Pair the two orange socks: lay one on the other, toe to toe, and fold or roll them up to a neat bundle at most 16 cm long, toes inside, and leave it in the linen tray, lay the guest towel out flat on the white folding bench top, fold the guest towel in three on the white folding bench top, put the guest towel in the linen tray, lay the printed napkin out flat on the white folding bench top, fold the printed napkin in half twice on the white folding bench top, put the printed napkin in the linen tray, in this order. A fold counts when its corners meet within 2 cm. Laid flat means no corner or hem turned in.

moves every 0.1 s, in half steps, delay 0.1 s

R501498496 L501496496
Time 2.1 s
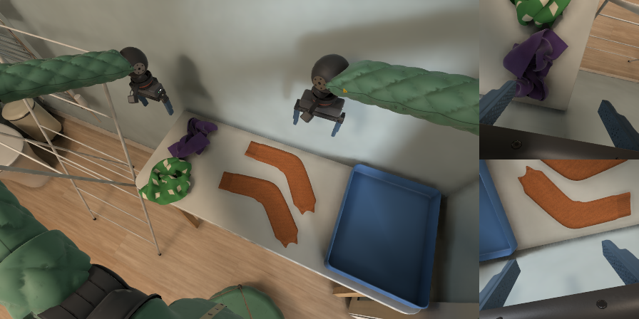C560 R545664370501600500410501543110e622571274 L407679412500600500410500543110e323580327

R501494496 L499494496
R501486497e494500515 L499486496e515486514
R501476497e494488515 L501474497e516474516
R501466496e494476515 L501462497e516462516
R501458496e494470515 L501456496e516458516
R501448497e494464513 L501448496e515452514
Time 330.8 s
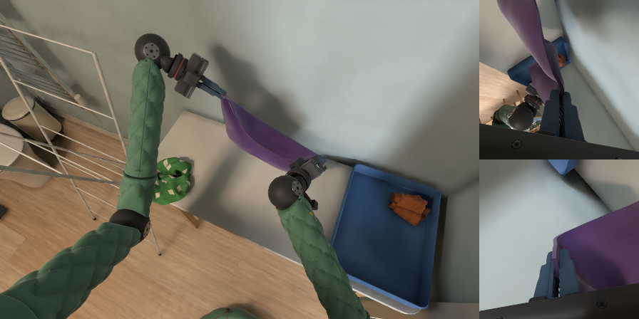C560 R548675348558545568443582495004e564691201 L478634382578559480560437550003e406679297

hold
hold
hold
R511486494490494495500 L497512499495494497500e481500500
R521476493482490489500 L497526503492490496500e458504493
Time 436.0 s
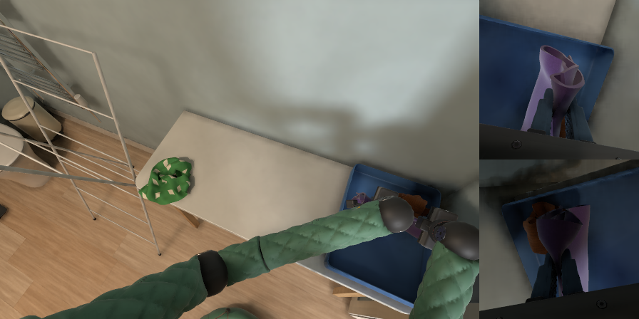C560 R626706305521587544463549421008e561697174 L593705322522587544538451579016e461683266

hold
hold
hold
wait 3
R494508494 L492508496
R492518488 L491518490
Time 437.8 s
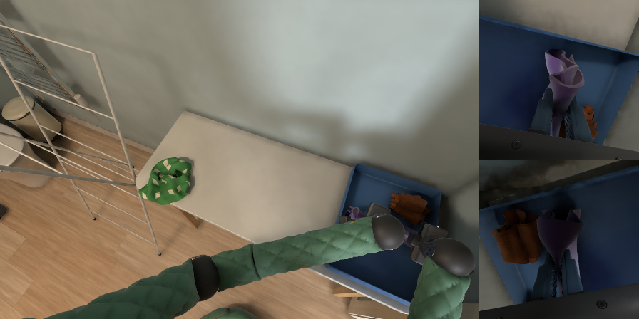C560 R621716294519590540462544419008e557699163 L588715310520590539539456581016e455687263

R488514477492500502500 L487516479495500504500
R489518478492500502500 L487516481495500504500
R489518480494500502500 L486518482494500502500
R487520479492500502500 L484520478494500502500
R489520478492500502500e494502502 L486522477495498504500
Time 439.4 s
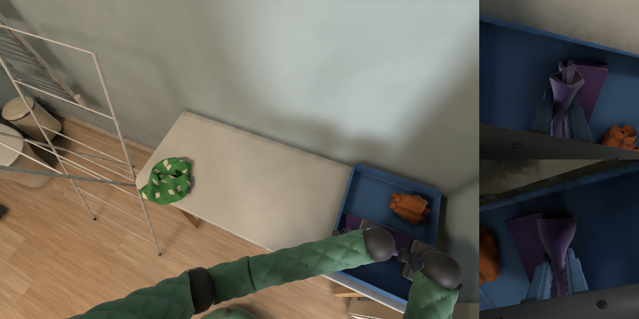C560 R615728283513595530460533414022e554700155 L582728299514595529541468586015e452691256

R491500486500500500525 L492498490500500500529
R491500484 L492496490
R491500484500500500515 L492496488500500500520
R489498485 L491496486
R489498485 L491496484
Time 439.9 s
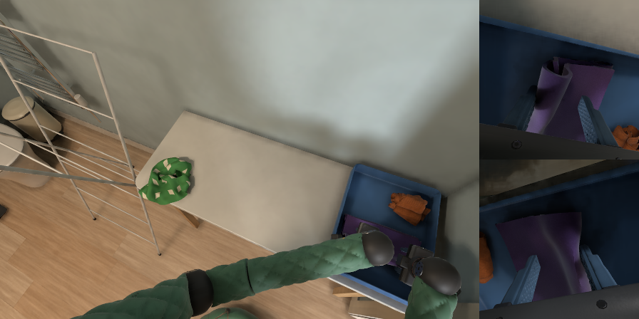C560 R614729279513595530460533414058e552700151 L581728296514595529541468586058e450692255

R488496483 L490496482
R488494483 L489496480
R489490480e492502494 L489492478e496500508
R488488477500500500505 L487490475500500500505e494498515
R488486477 L488486477
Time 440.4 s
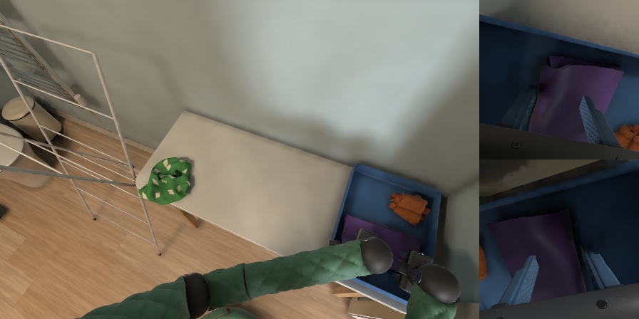C560 R611728275513595530460533415058e550700147 L579727291514595529541468585058e447693255

R489484480 L488482477
R492474482499500498497 L489476480500500500497
R492466482 L491466484
R491454484 L492456488
R489446487e508498506 L489448491
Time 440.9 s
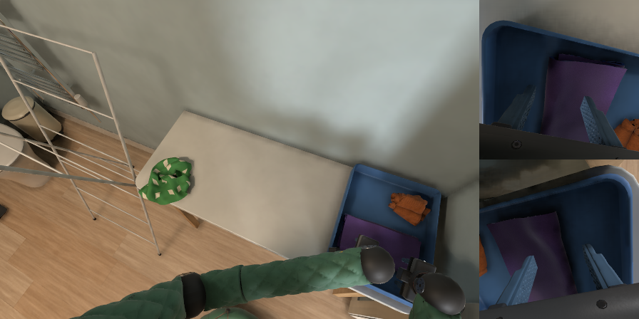C560 R609722269514595530460533414060e550699142 L576721286514595529541468585060e446694254

R491446490 L480448496
R487448494 L468446500
R482450497 L451446505
R477452499 L437444512
R472452503e501504523 L423444521
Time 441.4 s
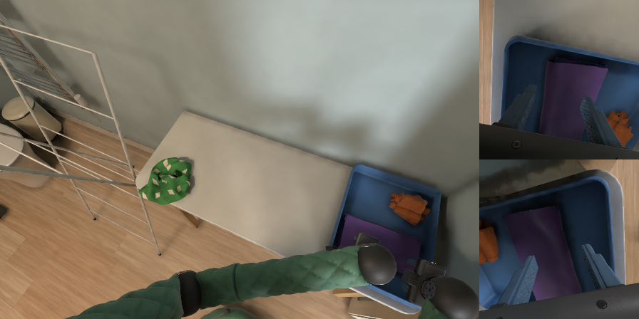C560 R606709268514595530460533414060e552699143 L568708286514595529541468585060e440695256

R472452503 L420450526
R480470502 L447468519
hold
hold
hold
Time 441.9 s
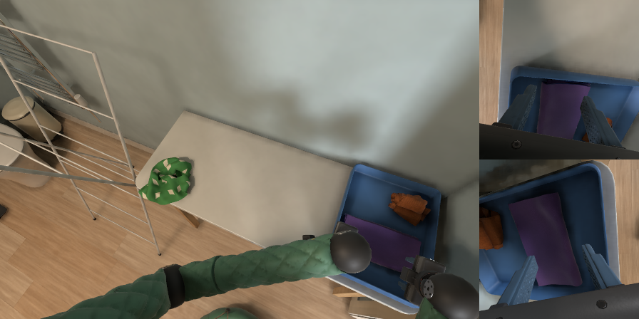C560 R602702268514595529460533414060e551700145 L556699291514595529541468585060e433696259

hold
Le509504482
R496494499 Le513508464
hold
hold
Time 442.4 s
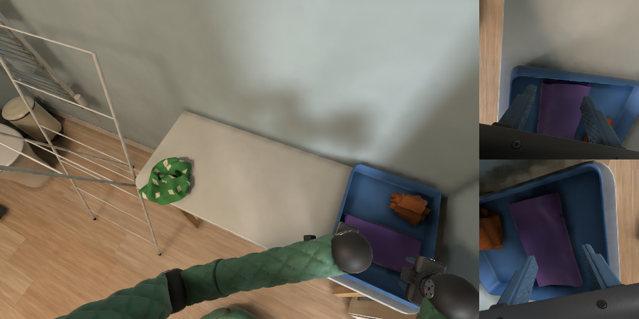C560 R602702268514595529460533414060e551700145 L556699291514595529541468585060e434697254

hold
L492498501
L460494513506498498500
L428492524510498497500
L408492526511498496500
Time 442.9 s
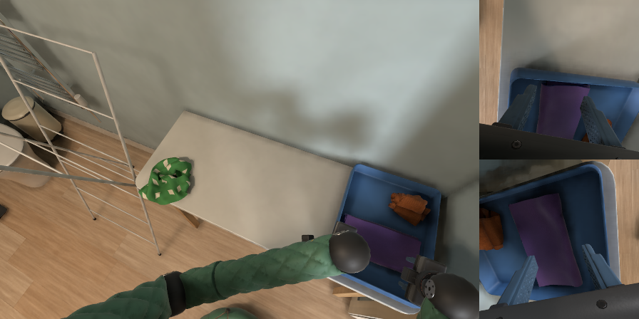C560 R602702268514595529460532414060e551700145 L551699293514594531540465585060e427698256

L405494525513498496500
L406496522513496496500e412508501
L411496523511496496500
L408496522511498496500
L408494522513498496500
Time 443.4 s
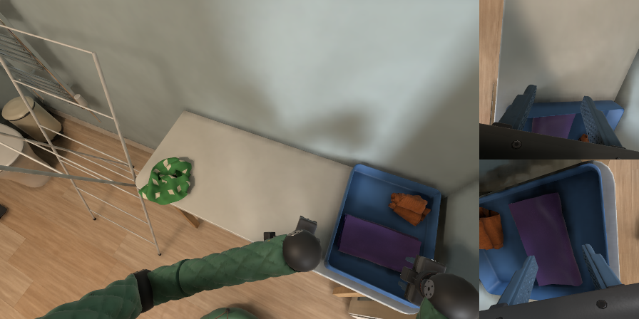C560 R602702268514595529460533414060e551699145 L527698299517589542536455581060e402700257

L408492522513498496500
L409492525511496496500
L409494525511496496500
L411496525513498496500
L411498523514498498500
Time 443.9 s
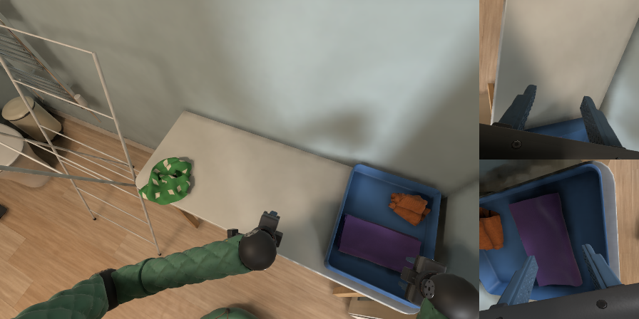C560 R602702268514595529460533414060e551699145 L503697305520583552532444577060e374697257

L411496523511496496500
L409498519513496496500
L406498516515498495500
L406500516517498494500
L409502517517496494500
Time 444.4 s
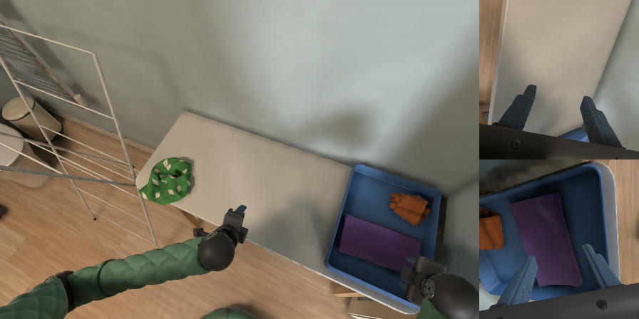C560 R602702268514595529460533414060e551699145 L479697311522575562528434570060e346688253

L406508516517496494500
L406510514515496495500
L408512515515496495500
L410514515517496494500
L408520515518496496500
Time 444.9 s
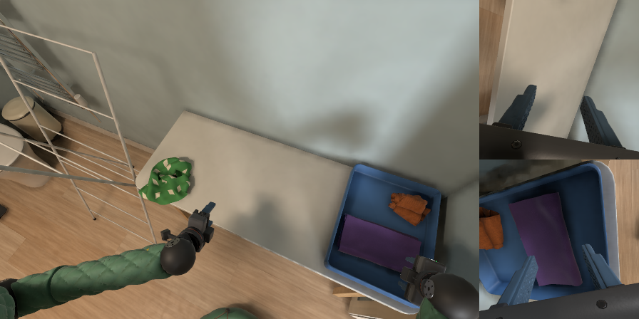C560 R602702268514595529460533414060e552699145 L455700316523564573522423560060e318672247

L410524515518496496500
L412526514515496495500
L408526513517496494500
L410522515517496494500
L412522514517496494500
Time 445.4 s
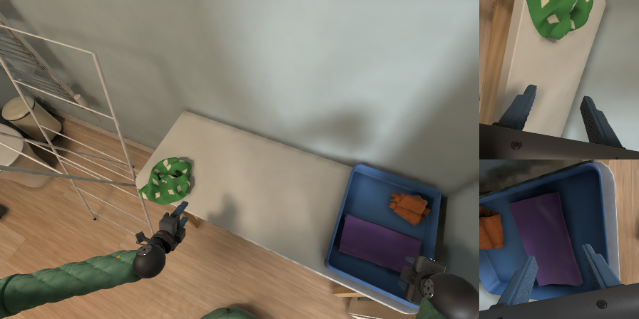C560 R601702269514595529460533414060e552699146 L430707320523551583517414548060e298654238

L416520515515496495500
L418522514516496497503
L423522515516496497500
L427526514515496495496e479474473
L428528513515496495500
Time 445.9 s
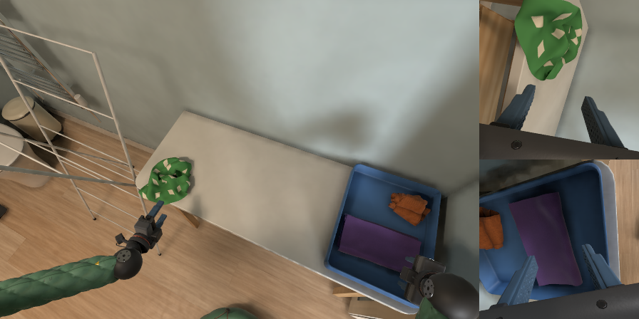C560 R601702269514595529460533414060e552699146 L409713325522538590511408536063e289643230

L426532512515496495491
L428534511513498496500
L428536513516496497500e496496476
L428538513516496497500
L432538510513496496496
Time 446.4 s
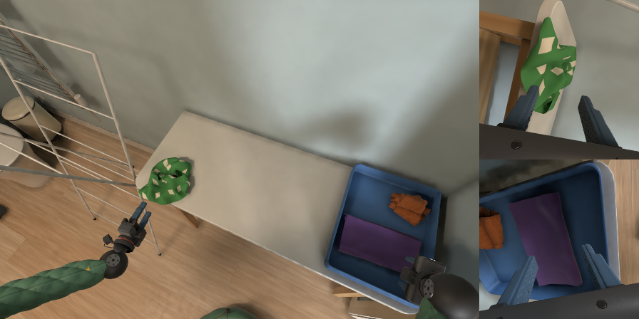C560 R601702268514595529460533414060e552699146 L389723329521524595506403524054e288641223

L430540512513496496500
L437534514513496496500
L460522507510498497500
hold
hold
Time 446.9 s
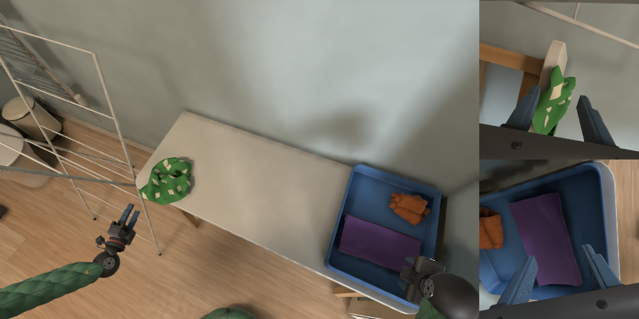C560 R601702269514595529460533414060e552699146 L375732332520514597502401514050e288642220

hold
hold
hold
L506506523
L511514545
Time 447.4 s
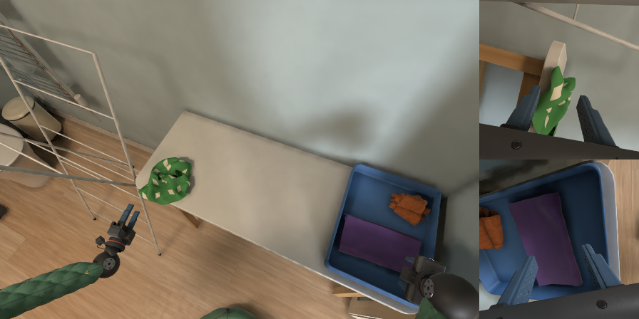C560 R601702268514595529460533414060e552699146 L375733333520514597502401514050e289644221

L512514551
L511510545
L511506541
L510502537
L508500531
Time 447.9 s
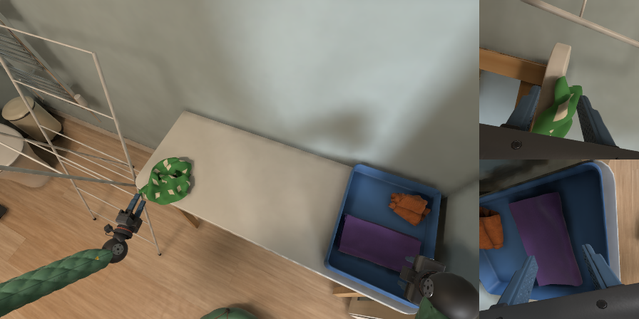C560 R601702269514595529460532414060e552699145 L378736346520514597502401514050e294651226

L506500523
L504498511
hold
hold
L501496497500500500490
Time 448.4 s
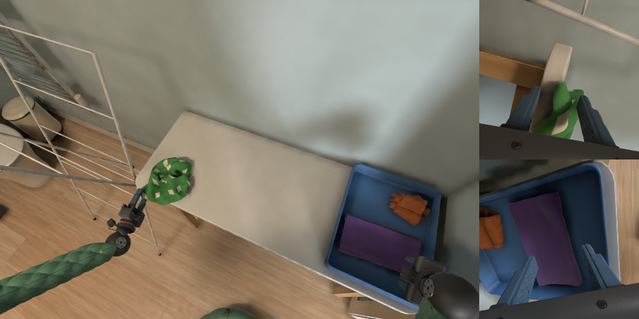C560 R601702269514595529460532414060e552699145 L379736350520514597502401514050e296652227

hold
hold
hold
L499496498500500500490
Le499498509
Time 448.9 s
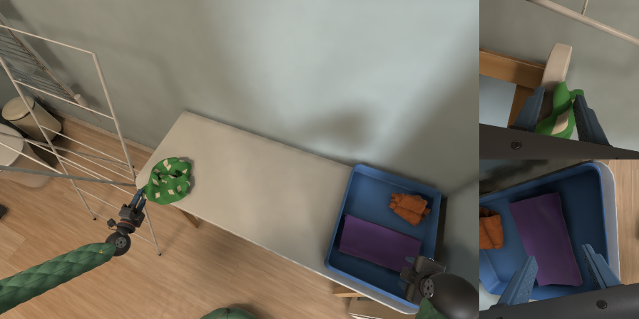C560 R601702269514595529460532414060e552699145 L379736350520514597502401514030e296652228

hold
L501496497
hold
L501496497500500500490
hold
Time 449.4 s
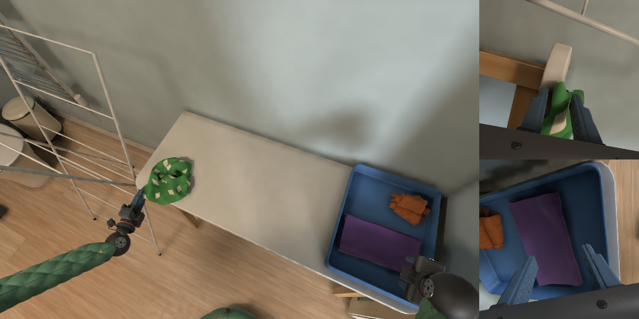C560 R601702269514595529460533414060e552699145 L379736350520514597502401514020e295652228

hold
hold
L501496497500500500490
hold
hold
hold
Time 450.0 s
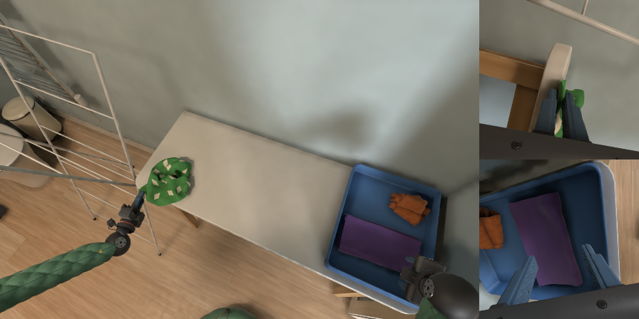C560 R601702269514595529460533414060e552699145 L379736349520515597502401514010e295651228

L499496498503500501495
L499496498503500501495
L501498497500500500500
hold
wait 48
L504474501500502500500
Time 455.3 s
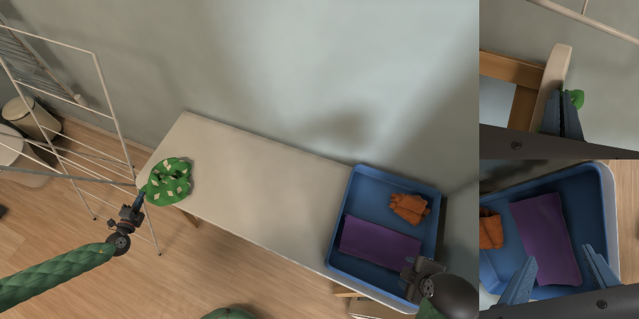C560 R601702269514595529460533414060e552699145 L379736349520514597502401514002e295652228

L509450503498504501500
L516442503498504501500
L520444504498504501500
L522446503498504501500
L524446503498506501500
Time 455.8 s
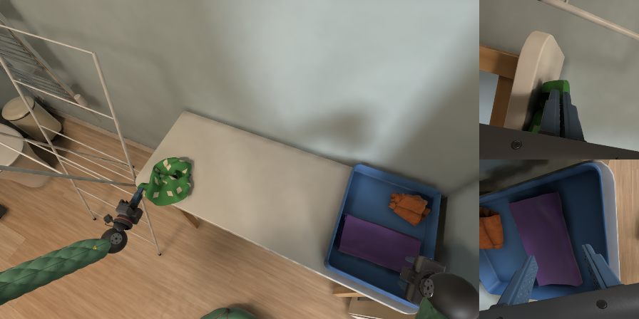C560 R601702269514595529460533414060e552699145 L382724351523516596503401516002e290644231

L527450500e488478523
L532452500501504502500
L536452501
L540450501500502500500
L544452500498504501500
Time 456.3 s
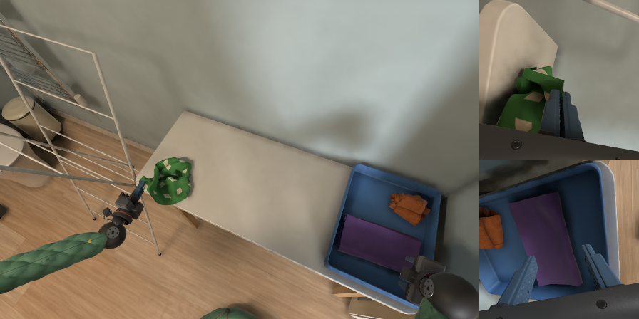C560 R601702269514595529460532414060e552699146 L390712352526517595505401516002e288640236

L549452501
L551452502500504500500
L551454500
L551454500498502501500e508504531
L552456498498504501500
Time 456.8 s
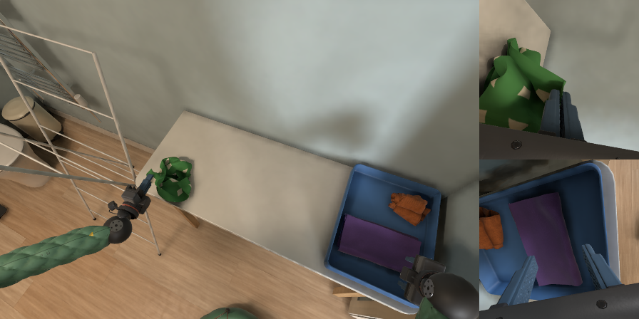C560 R601702269514595529460532414060e552699146 L403700353528518594505402517002e290640242

L552454498
L549454496500504500500
L547454497498504501500
L547454497
L549454496500502500500e517510532
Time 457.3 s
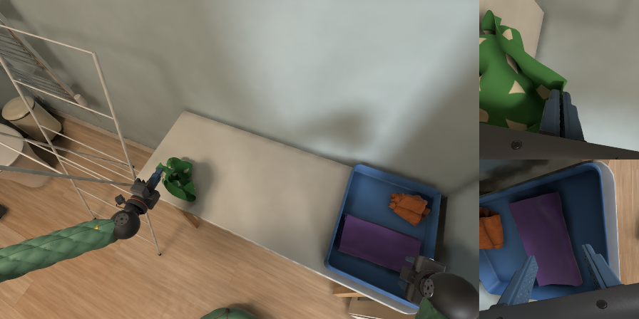C560 R601702269514595529460532414060e552700145 L416689353531520593506402519002e293642248

L549456496500504500500
L549456496
L551456496498504501500
L551454496
L551452496
